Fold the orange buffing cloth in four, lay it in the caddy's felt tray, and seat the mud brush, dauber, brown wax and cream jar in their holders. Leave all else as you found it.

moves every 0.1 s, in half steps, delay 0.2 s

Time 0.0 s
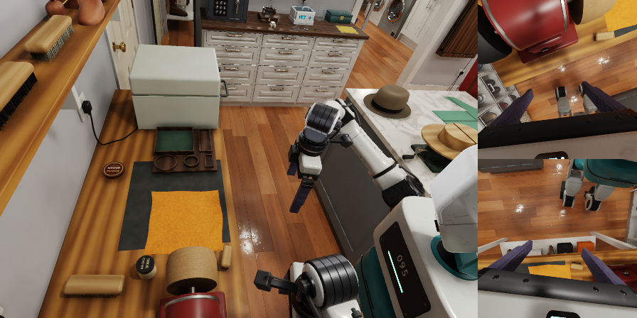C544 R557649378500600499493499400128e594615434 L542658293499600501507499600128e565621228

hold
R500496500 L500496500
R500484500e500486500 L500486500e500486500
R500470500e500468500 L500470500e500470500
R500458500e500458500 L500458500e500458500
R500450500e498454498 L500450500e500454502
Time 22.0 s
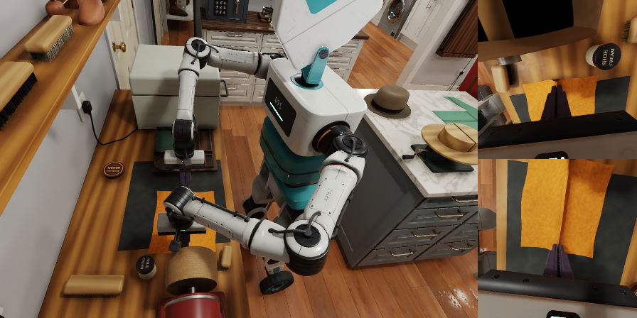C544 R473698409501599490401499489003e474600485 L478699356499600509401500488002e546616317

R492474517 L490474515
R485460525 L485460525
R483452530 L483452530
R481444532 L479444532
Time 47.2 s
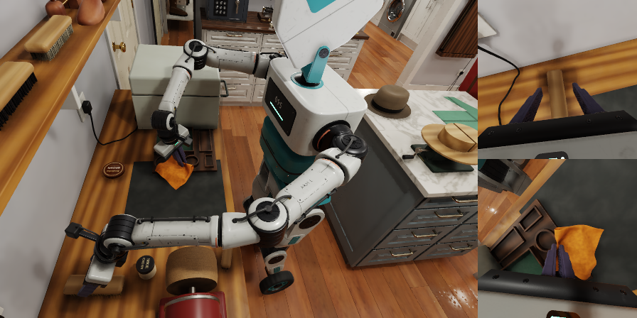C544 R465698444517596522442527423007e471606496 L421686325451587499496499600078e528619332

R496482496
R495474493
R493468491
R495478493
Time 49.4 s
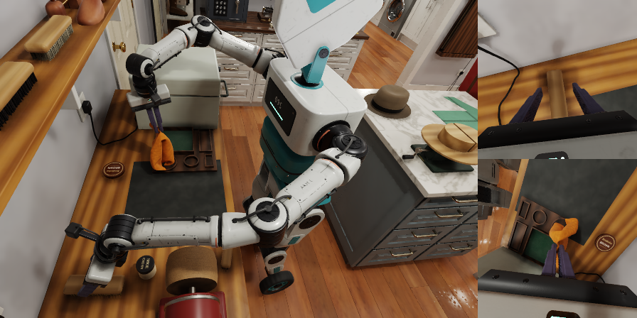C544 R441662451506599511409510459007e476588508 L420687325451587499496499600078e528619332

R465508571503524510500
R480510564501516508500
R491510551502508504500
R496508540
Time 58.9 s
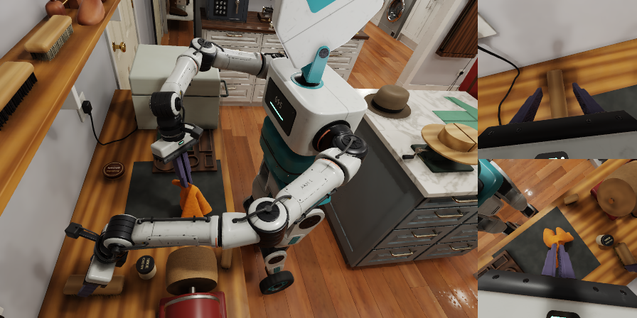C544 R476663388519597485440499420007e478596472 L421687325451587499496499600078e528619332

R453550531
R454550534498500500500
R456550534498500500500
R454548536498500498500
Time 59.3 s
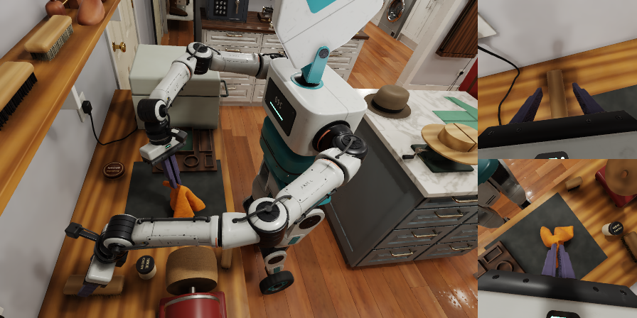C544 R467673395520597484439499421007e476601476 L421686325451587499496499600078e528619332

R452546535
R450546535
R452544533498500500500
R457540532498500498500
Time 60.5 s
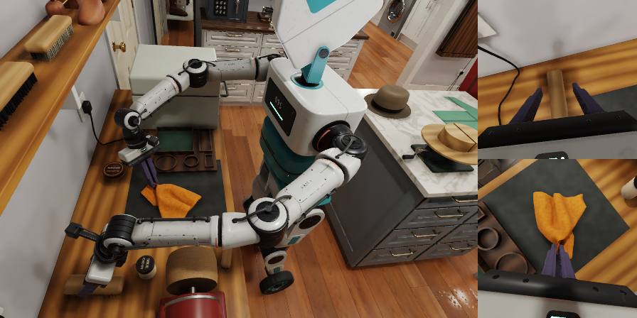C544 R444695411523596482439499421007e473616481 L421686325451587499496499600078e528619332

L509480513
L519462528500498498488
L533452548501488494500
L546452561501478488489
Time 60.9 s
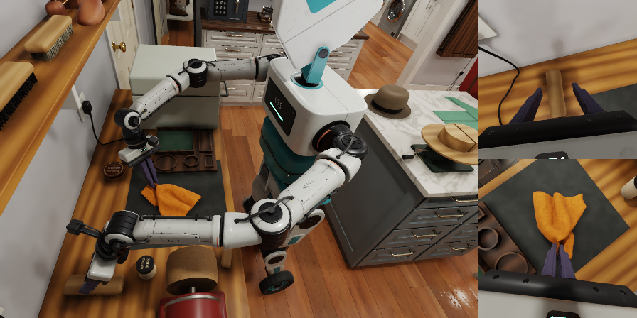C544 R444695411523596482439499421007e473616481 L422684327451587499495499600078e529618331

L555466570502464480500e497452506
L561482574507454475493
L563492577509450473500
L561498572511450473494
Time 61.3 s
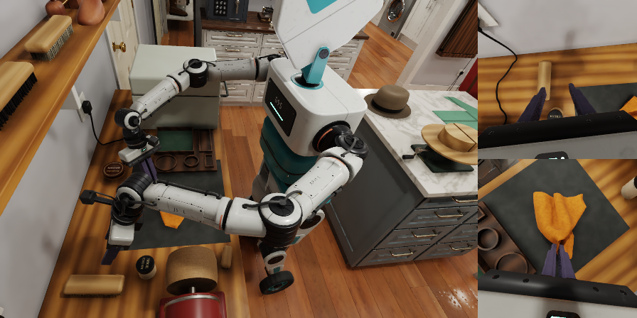C544 R444695411523596482439499421007e473616481 L434675342464593490470499595052e531608329

L562502568515450475500
L560504566516448476493
L560514568518448478500
L560524568520450480493e489508509
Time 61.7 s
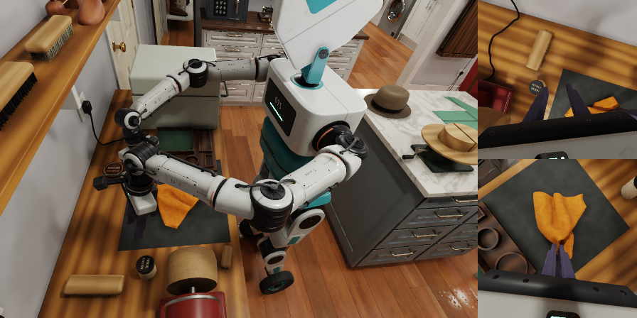C544 R444695411523596482439499421007e473616481 L447675357485598489436499577039e526606335

L558532564520452482500e498512500
L557540558519456486496e507522489
L549546549519464490500e512526483
L538544542515472491500e509528487
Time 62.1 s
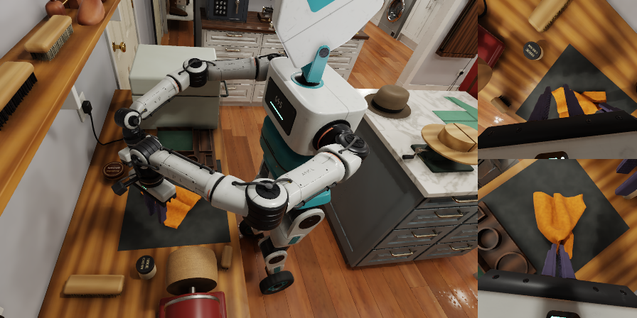C544 R444695411523596482439499421007e473616481 L460682371500600501413500549028e526609334

L529536533509484495500e507524491
L524528526e505514494
L513516513
L504506504
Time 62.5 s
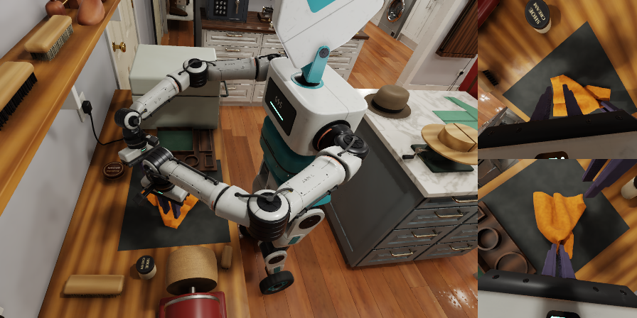C544 R444695411523596482439499421007e473616481 L467690378503600508407500537028e528613332

hold
L500500500
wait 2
L496524498
L494550497
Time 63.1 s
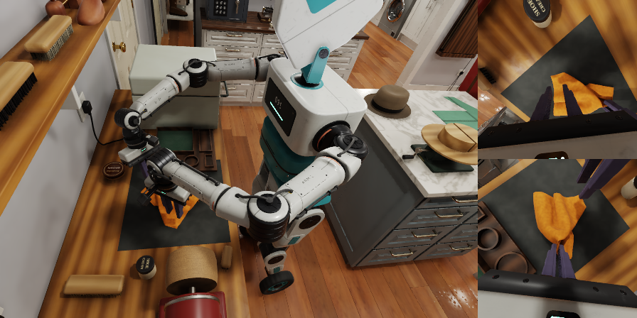C544 R444695411523596482439499421007e473616481 L467691379503600508407500537028e528614332

L496558500
L500550502
L500538502500500502500
L502528502500500502493
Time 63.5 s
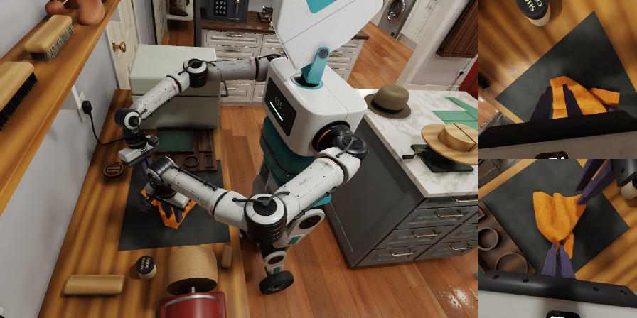C544 R444695411523596482439499421007e473616481 L466700379503600508407500537028e527619334

L500516500
L498506498500500500490
L498504498500500500490
L500506498500500500490
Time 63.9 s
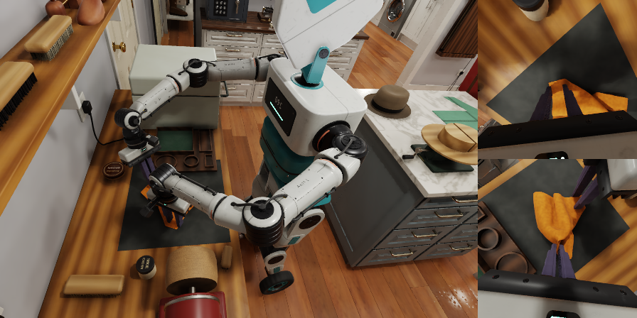C544 R444695411523596482439499421007e473616481 L466705379503600508407499537028e527621334

L500506498500500500492
hold
L500506498500500500491
L500504498500500500495
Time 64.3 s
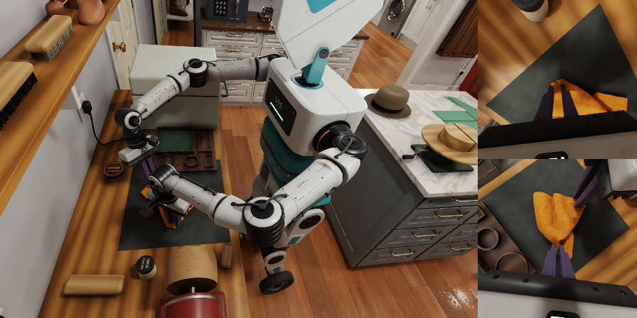C544 R444695411523596482439499421007e473616481 L466705379502600508407499537018e527621334

L500504498500500498495
hold
hold
hold
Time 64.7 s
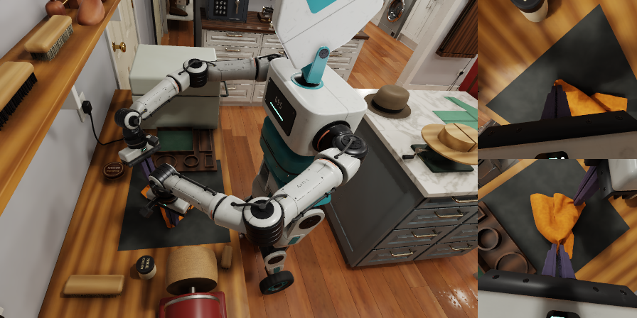C544 R444695411523596482439499421007e473616481 L466705379503600508407500537002e527621334

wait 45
L502502498
L500496500
L500488500
L498476500
L500466500e500478496
L500470500
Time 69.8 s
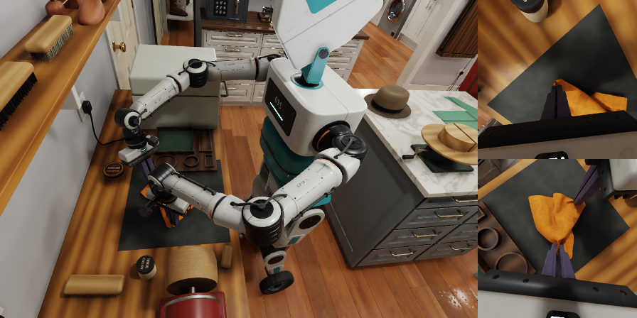C544 R444695411523596482439499421007e473616481 L466703379503600508407500537002e527620334

hold
hold
hold
hold
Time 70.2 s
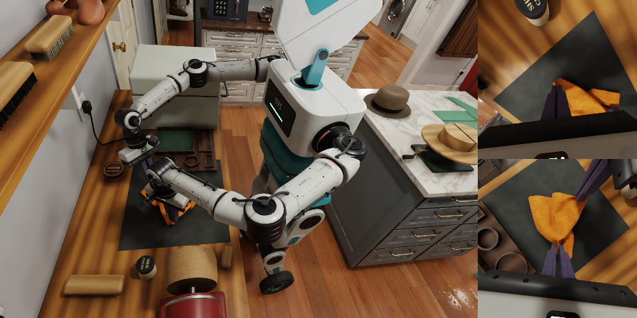C544 R444695411523596482439499421007e473617481 L466698379503600508407500537002e527618333

R500508500498500500504 L497496494
R500514500498500500520 L491492485
R500514500 L484490476500498502500
R500504500 L481492472
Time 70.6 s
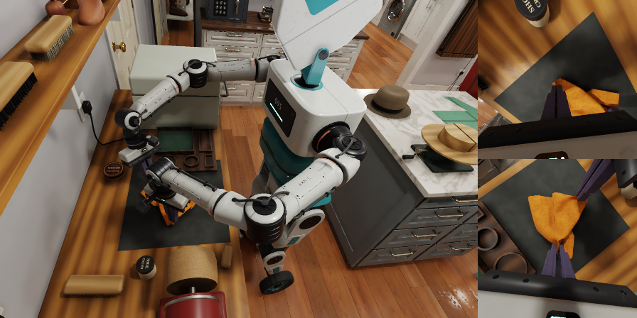C544 R444696411523595481439499421007e473617481 L465698378503600508407500537002e527617333

R500480504 L477490468498498500500
R499454508502502500500 L473490465498498500500
R507438511502516500500 L469492465498498502500
R517432510502530500500 L467494465498496502500
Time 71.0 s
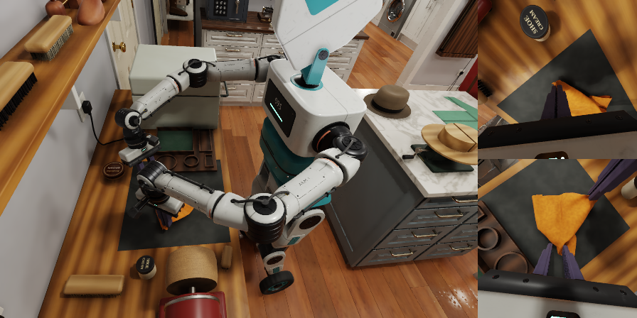C544 R444694412523595481439499421027e473617482 L461696371503600507407500536002e527617333

R530444505504546502500 L467494465
R540460498504558502500 L465496466498498502500
R547478493506562503500 L465498466496496502500
R549490489506562503500 L463500468
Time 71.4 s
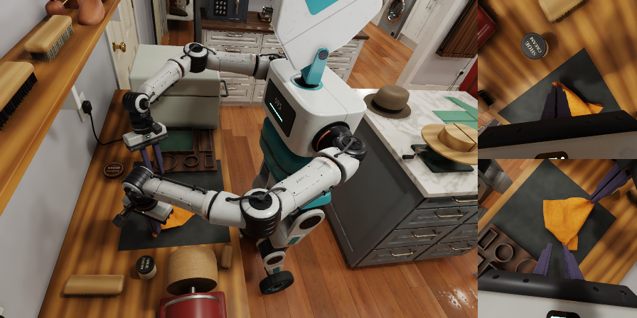C544 R449681413515596478420499440027e472607492 L454694364502600507406500534002e525617336

R550500485506564501500e508456499 L461502466498498502500
R546504480506564499504 L463502468498498502500
R545506476506564499500 L469502473498498502500
R543510474506564499500 L476504480498498502500
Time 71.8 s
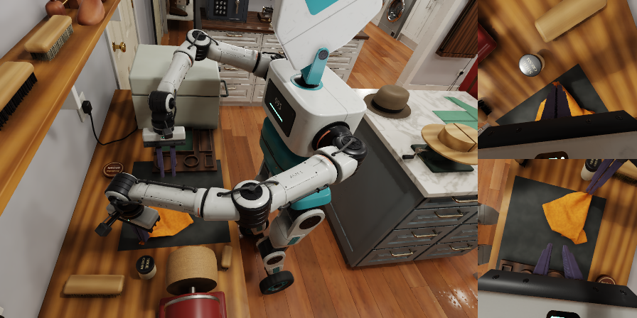C544 R461679409501598478401499489027e473596495 L445694356501600505405500532002e519618345

R541514472506562499500 L487504489
R541518468506562499497
R544522466504562496500
R542524464504558496500
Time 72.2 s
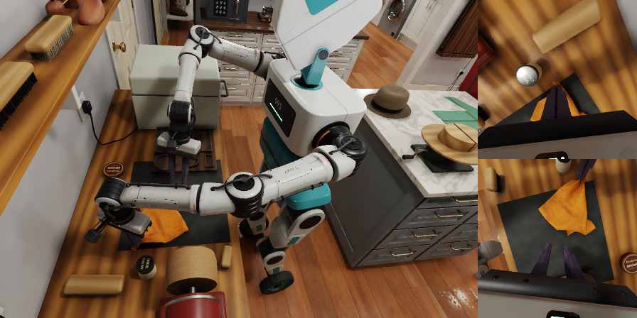C544 R469682404494598484405499530031e475591488 L442695353501600505405500531002e516619349

R537522468502538498500
R531516473500516500500
R516508485500504500500
hold
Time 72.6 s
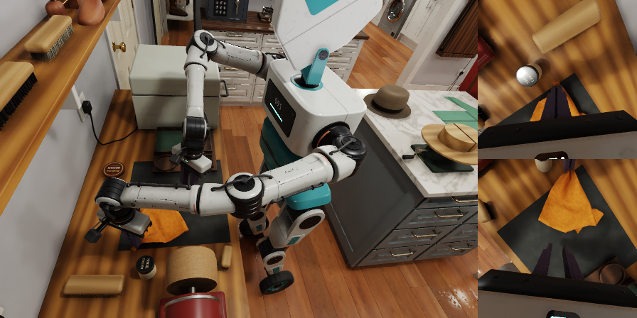C544 R478687395490599489421499561028e480590473 L442695353501600504405499531002e516619349

hold
hold
hold
R494482520489486507506e496474538 L505478507
R488464537479472514512 L511456513
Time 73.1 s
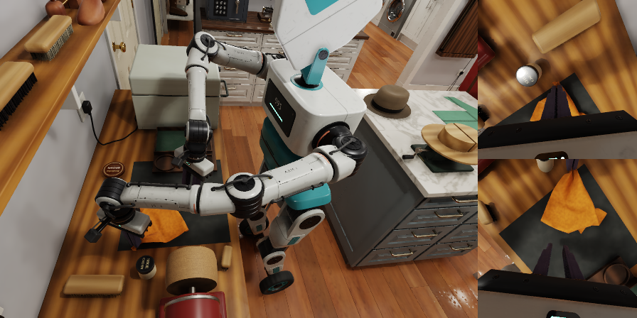C544 R478687395490599489421499561028e480590472 L442695353501600504405499531002e516619349

R486458543472466515500e496474560 L518438520496496502500e517458470
R486462539470462515517e491482614 L524432526490492503500e519450466
R486462539469460513500 L528428525486488503500e516448476
R488464541469460511505 L529422527486486503500
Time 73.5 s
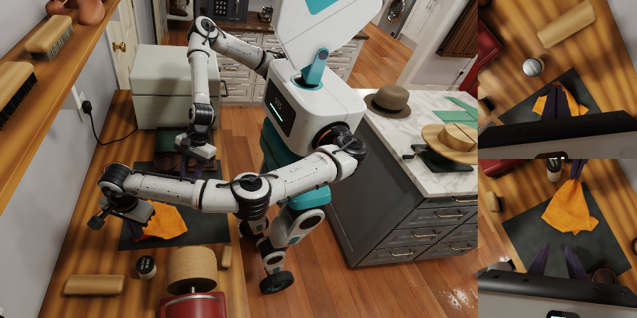C544 R476680402485595472410499544045e479583486 L444685356499600502404499529002e519614344

R488466539467462507500 L527418527483486504500
R490470539467462505506 L528422523481484504500
R488468539468462503500 L528424521480484502500
R488468541468462501505e525594617 L530426521478484500500e500444524
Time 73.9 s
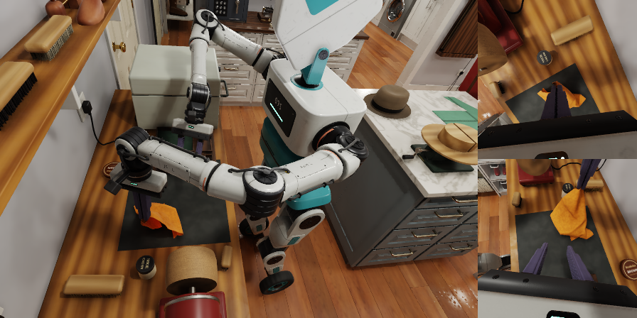C544 R473671412492581442401499512056e479589521 L451666362496599487402498518002e523600340

R488470541472466499500 L532424519478482500500e501446526
R490474537478474500500 L534422517478482502500e499452528
R496484518486484501500 L535422515478484500500e503448532
R500496504 L536424518480484500500e506432543
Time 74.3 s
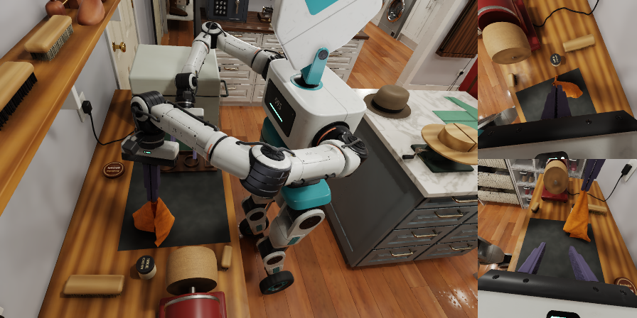C544 R471665420507569428400500490061e483603539 L457651366497596472400499506002e523591344

L538424520480484498500e511426551
L538424520480484498500e514428558
L534428517482484498500e518432560
L533434515484486498500e520440558
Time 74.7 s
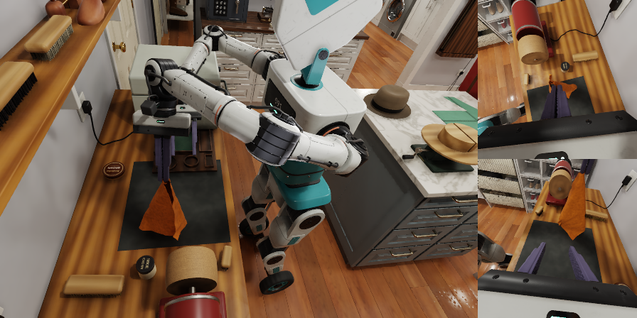C544 R471664421510566425401499486061e485608543 L466634369501590457400499495002e525577352

L529444511488490497500e521450548
L525454509492494497500e521460536
L520464506e520470522
L514474503498500500500e517480514
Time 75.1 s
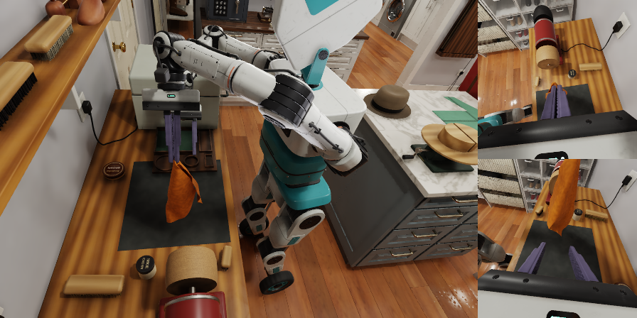C544 R471664421510566425401499486061e485608543 L472620372507585448401499486002e530564364

L508486503
hold
hold
hold
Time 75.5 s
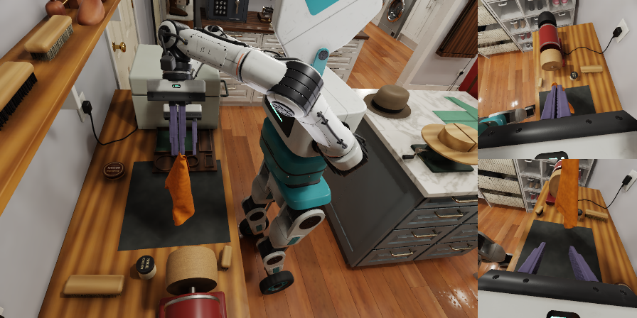C544 R471664421510566425401499486061e485608543 L475616373507584447401499485002e533559367

hold
hold
hold
hold
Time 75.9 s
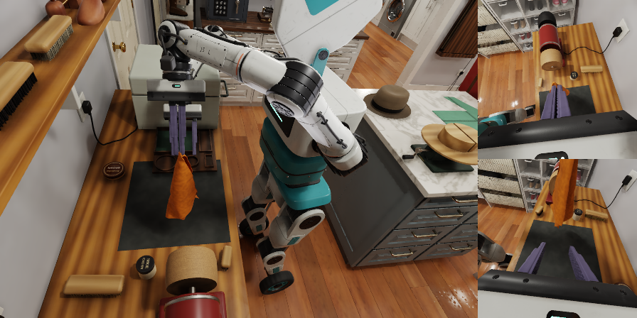C544 R471664421510566425401499486061e485608543 L475616373507584447401499485002e533559367

hold
hold
hold
hold
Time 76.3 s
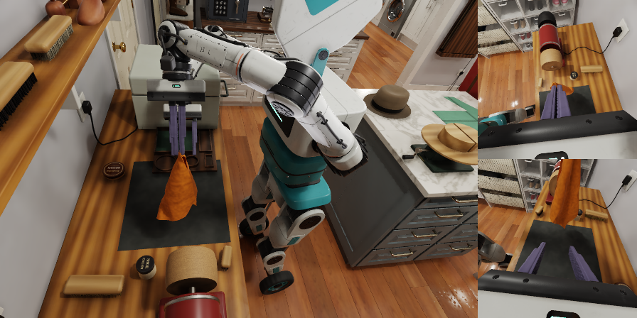C544 R471664421510566425401499486061e485608543 L475616373507584447401499485002e533559367

hold
hold
hold
hold
